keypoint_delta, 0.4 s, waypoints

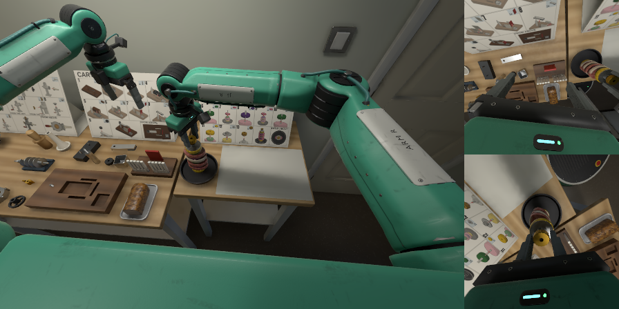R -140 432 405, 0 100 0, -49 0 -87, 36. L -356 340 498, 0 100 0, 91 0 -40, 110. Base. Head 5 52. Camera 622, 0 79 62, 100 0 0

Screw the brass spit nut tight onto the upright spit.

R501499500497500495502500505 L500500500 B500500500
